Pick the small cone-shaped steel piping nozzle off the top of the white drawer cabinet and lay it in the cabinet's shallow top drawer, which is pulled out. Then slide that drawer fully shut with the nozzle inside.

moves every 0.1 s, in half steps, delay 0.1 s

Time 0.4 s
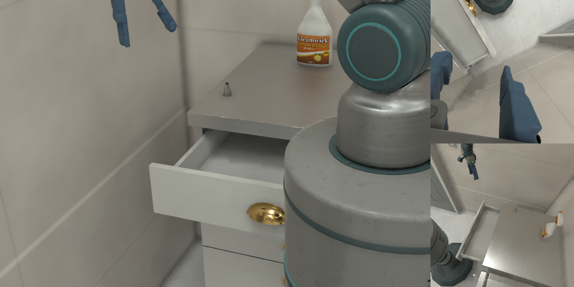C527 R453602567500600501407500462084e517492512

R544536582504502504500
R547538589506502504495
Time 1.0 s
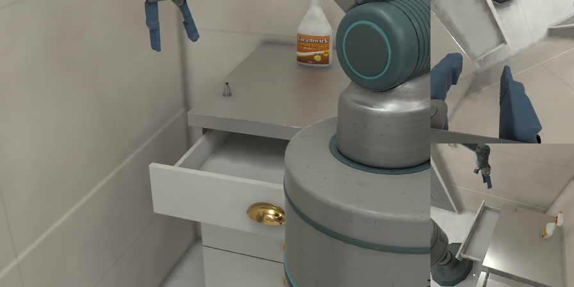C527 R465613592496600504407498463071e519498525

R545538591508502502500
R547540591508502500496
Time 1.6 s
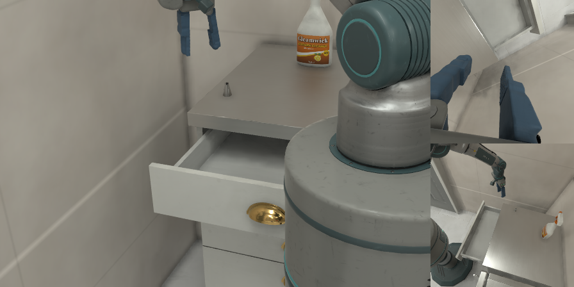C527 R479627621494599511406498465057e523511541

R545542589508500500500
R545544589508502500494
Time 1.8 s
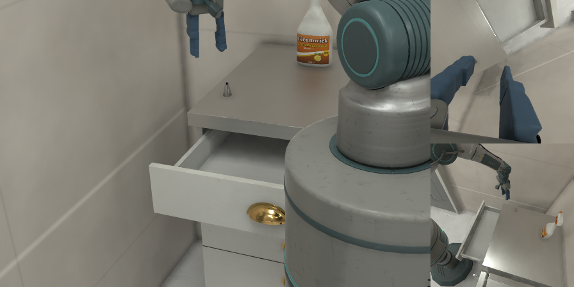C527 R485632633494599513406499465052e525520550

R545546587508502500500
R543552584508502500500
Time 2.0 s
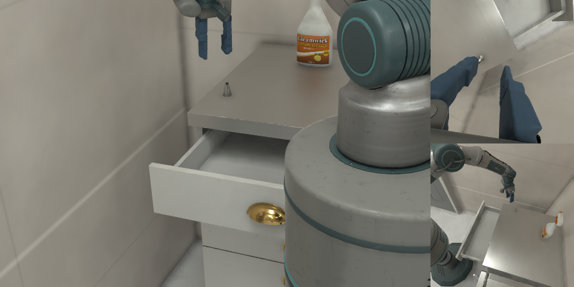C527 R489636640494599515406499466046e526523552

R540560576508502500500
R536568568508502500500
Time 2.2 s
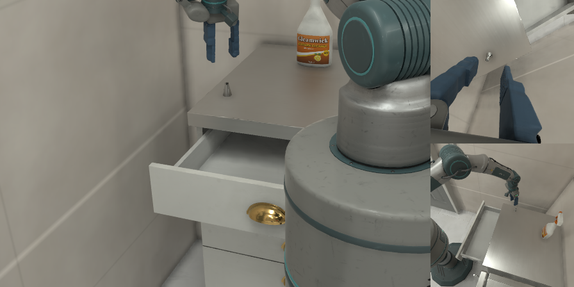C527 R493642648494598517406500466046e528531558

R525560547
R513546525
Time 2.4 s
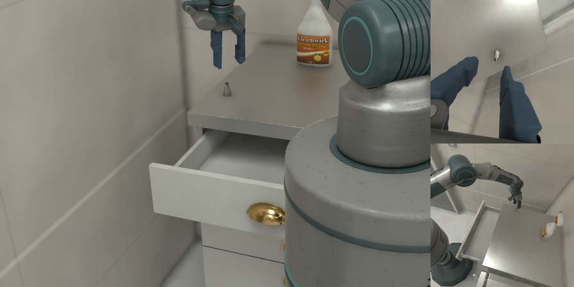C527 R497651656494598518406500467046e530544564

R502524506
hold
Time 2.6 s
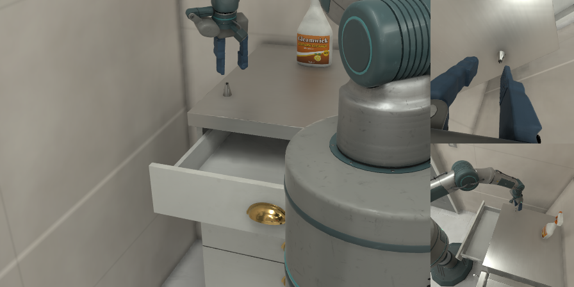C527 R498654657494598519406500466046e530546564

hold
R500498498
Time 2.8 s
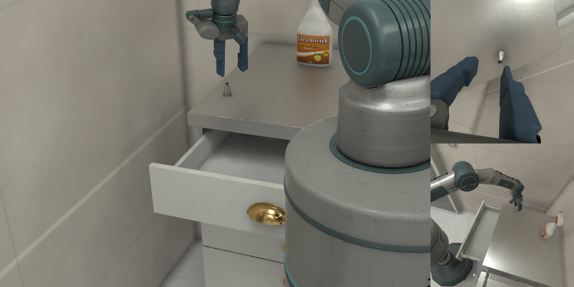C527 R498654657494598519406500467046e530547564

hold
hold
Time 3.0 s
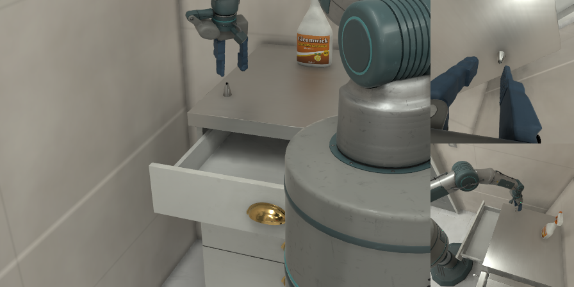C527 R498654657494598520406501467046e530547564

hold
R500496496
R500494494
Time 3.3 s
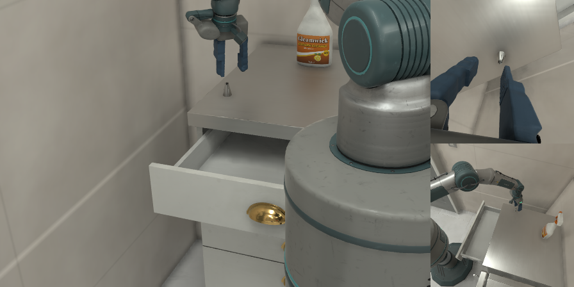C527 R498655658494598520406501467046e530547565

R500494494
hold
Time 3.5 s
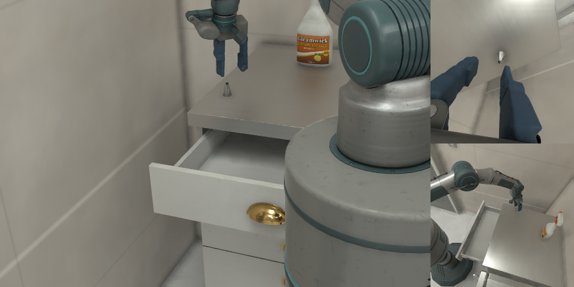C527 R497654657494598520406501467046e530547564

hold
hold
R498506496
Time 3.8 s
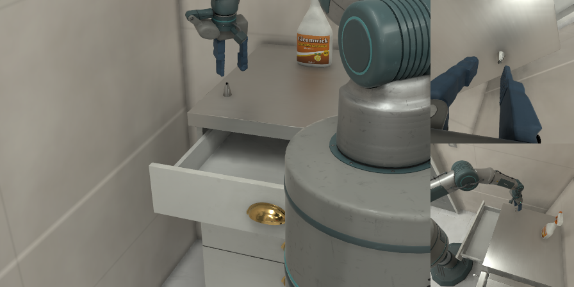C527 R497654657494598520406501467046e530546564

R494518496
R492534496
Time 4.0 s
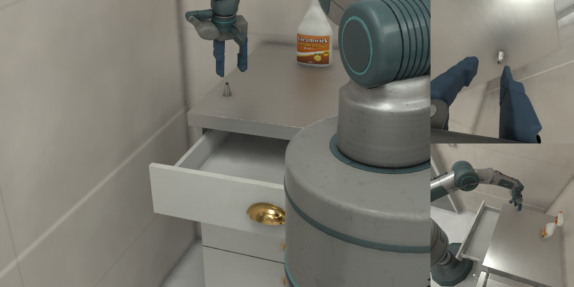C527 R497656657494598519406500467046e530548565

R492544498
R496544498
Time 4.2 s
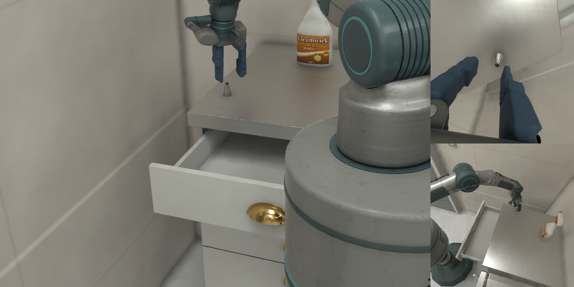C527 R496659657494598519406501467046e529549565

R498536498
R500524498
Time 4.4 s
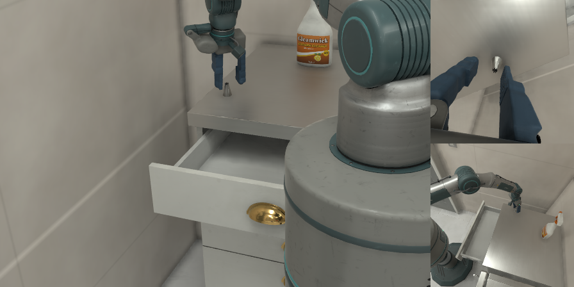C527 R496665657494598519406501467046e529555566

R500518496
R502510496
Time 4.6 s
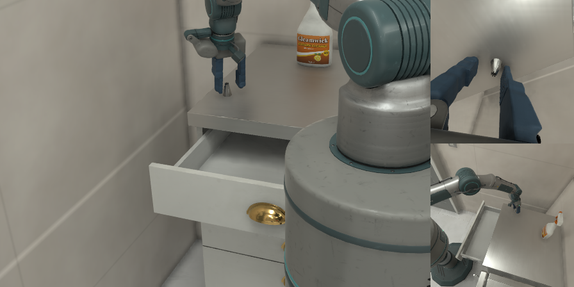C527 R496667657494598520406501467046e529556566

hold
hold
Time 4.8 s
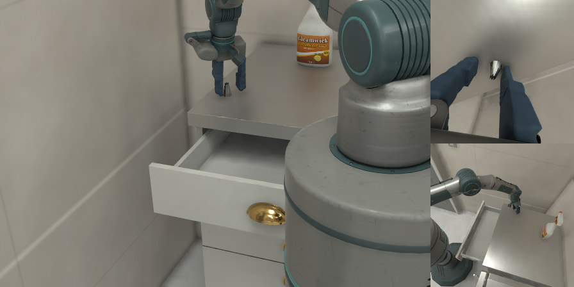C527 R496668657494598519406501467046e528557566

R500496498500500500460
R500496496500500500460
R500496496500500500460
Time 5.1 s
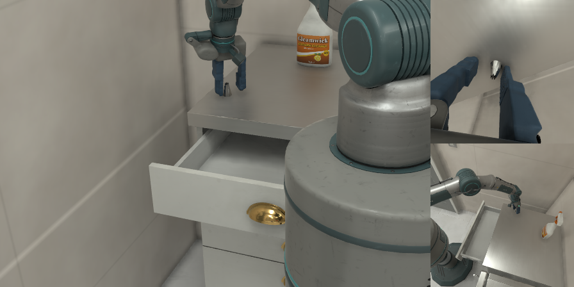C527 R496668657494598519406501467046e529557566

R500496498502500500460
R500498498502500500478
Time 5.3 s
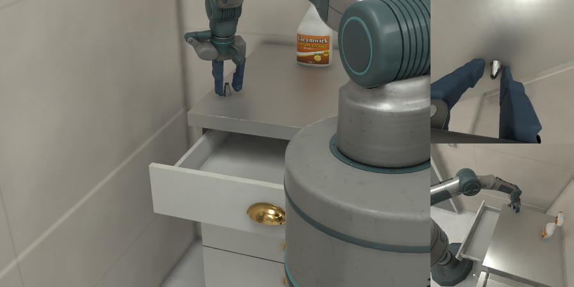C527 R496668657494598520406501467017e529556566

R502502496500500500500
hold
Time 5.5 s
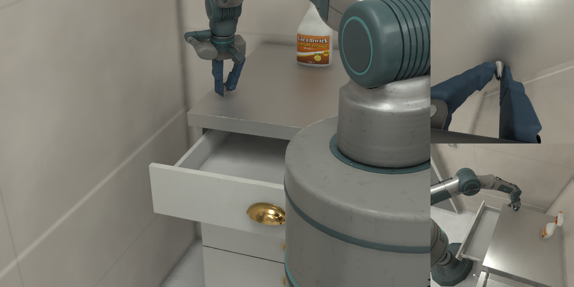C527 R496668657494598520406501467015e529556566

hold
R502488496
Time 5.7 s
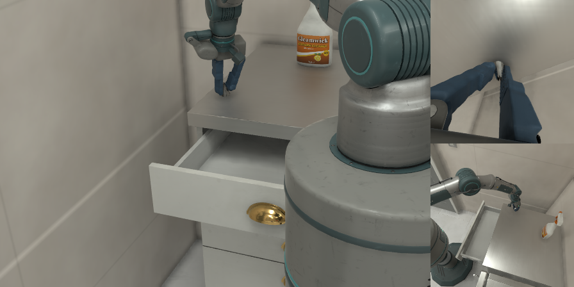C527 R496668657494598520406501467015e529556566

R502470494
R501446482
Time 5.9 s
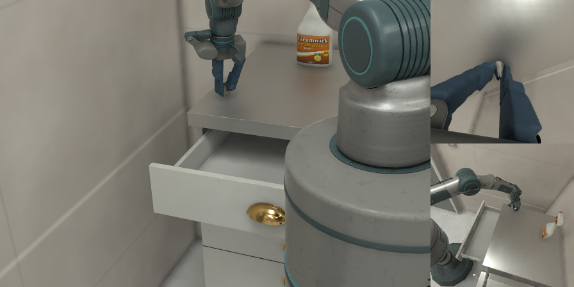C527 R496667657494598520406501467015e529556566

R502436468
R502450462
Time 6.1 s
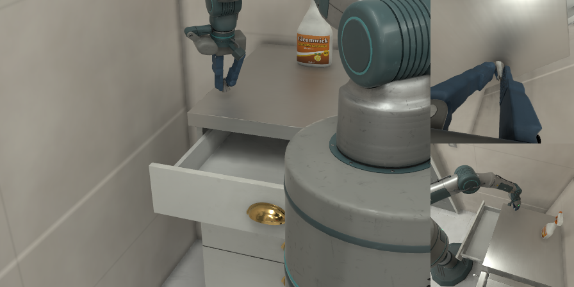C527 R496663656493598520406501467015e529551565

R502474464
R501492478
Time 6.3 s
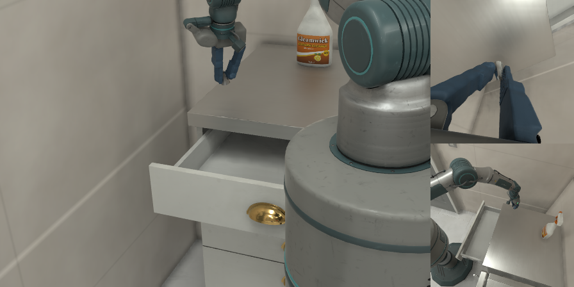C527 R496656651493598520406501467015e529541562

hold
hold
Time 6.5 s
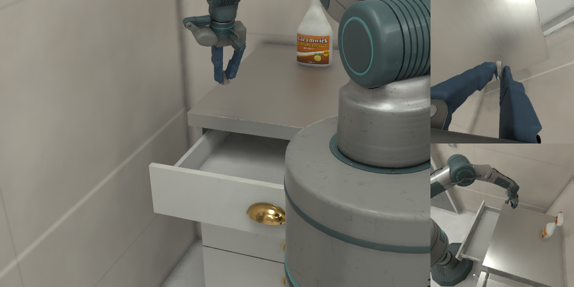C527 R496656649494598520406501467015e529540562

hold
R502496496
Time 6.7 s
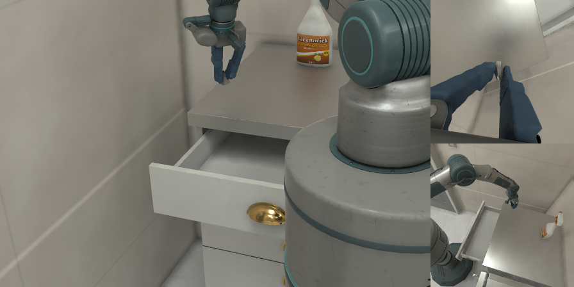C527 R496656650494598520406501467015e529540562

hold
R501498488500502502500
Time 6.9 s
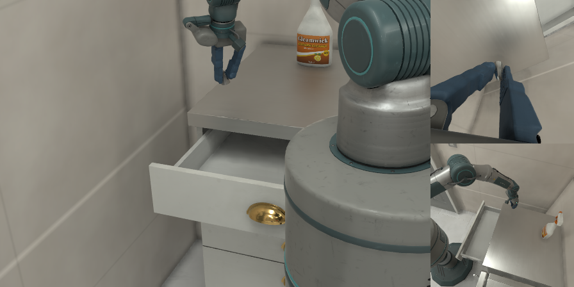C527 R496656649494598520406501467015e529540562

R501498474500504502500
R503498448498508502500
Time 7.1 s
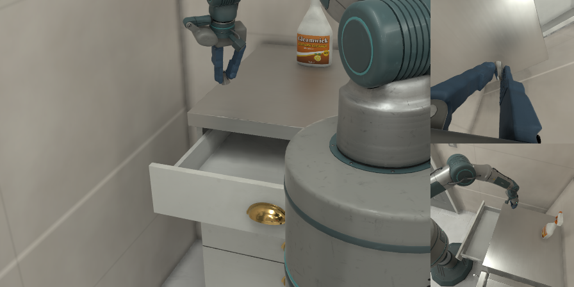C527 R496656648493598520405500468015e529538561

R504498420496514502500
R506500398494520502500
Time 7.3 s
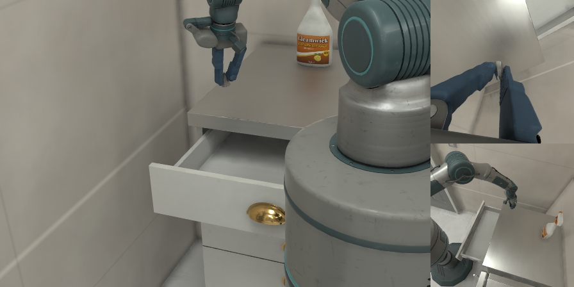C527 R496656644493598520405499469015e529535560

R506502388492522504500
R506502384492522504500
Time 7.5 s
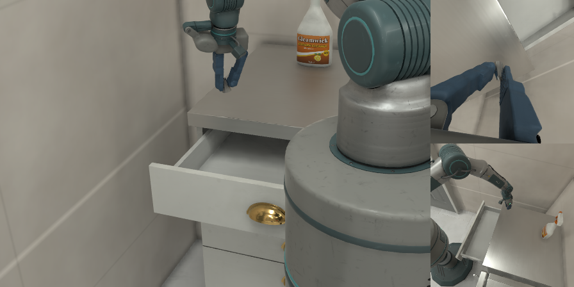C527 R497657631494598518402498478015e528525555

R508502386492522504500
R508510390492520502500
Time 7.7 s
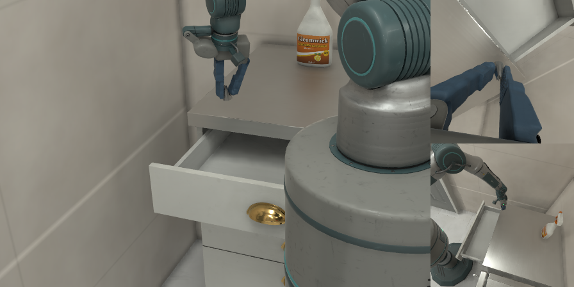C527 R498657619493598516401496486015e527520551

R508526394492520502500
R507550408494518502500
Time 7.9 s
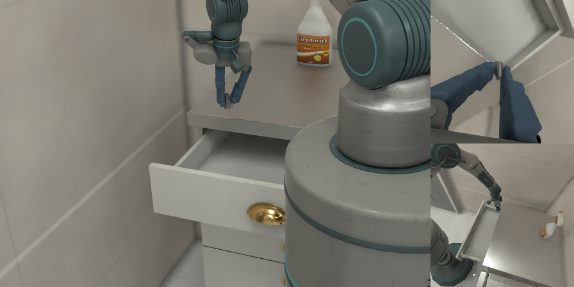C527 R498658611494599515400495492015e527518549

R506574430496514502500
R504594458
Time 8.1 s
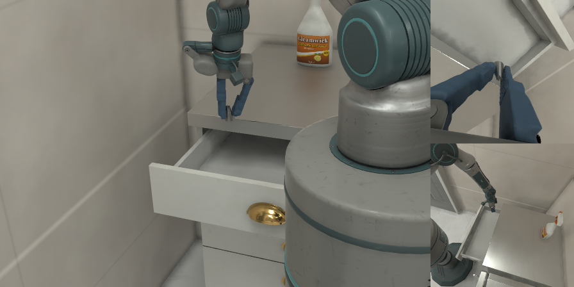C527 R499665599494599513400494500015e524519549

R503604482
R502604494500500500500
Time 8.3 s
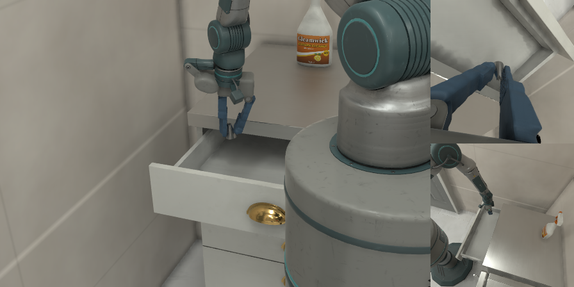C527 R499673596494599513400494502015e522523551

R502604498
R502590498
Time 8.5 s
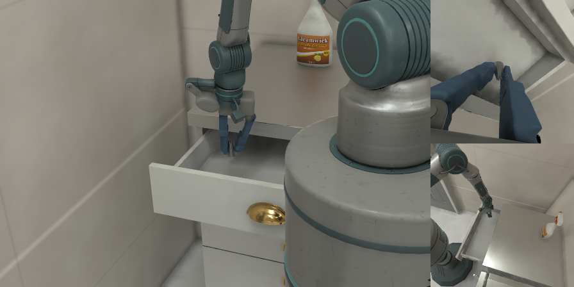C527 R499684596494599512400494502015e520532555

R502570498
R500546498
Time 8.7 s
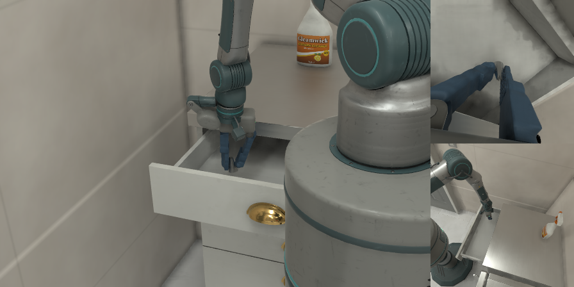C527 R499696596494599512400494502015e518544558

R500532498
R500518500500500500530
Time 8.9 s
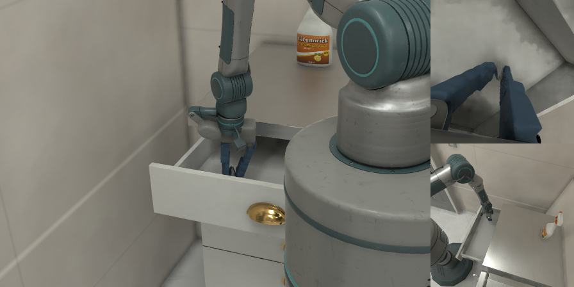C527 R499700596494599512400494502015e518546559

R502508498
hold
